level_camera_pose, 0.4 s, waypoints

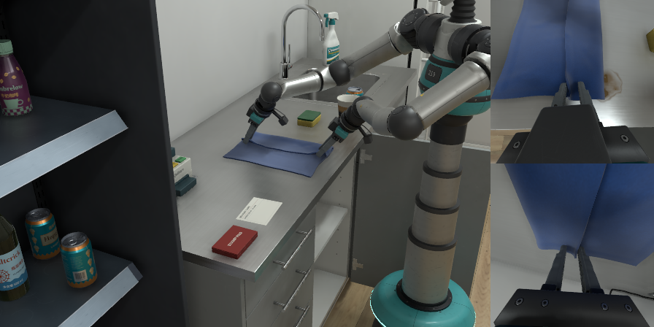R -14 743 1705, -35 86 37, -48 18 -86, 22. L 229 741 1577, -49 79 36, 38 -18 91, 23. Camera 1677, -1 44 90, 100 3 0
R496686676465586537452518414022 L557685644451579536538482591023

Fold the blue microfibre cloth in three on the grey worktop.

R493677670463586535452515413034 L554677637452580535539484591034
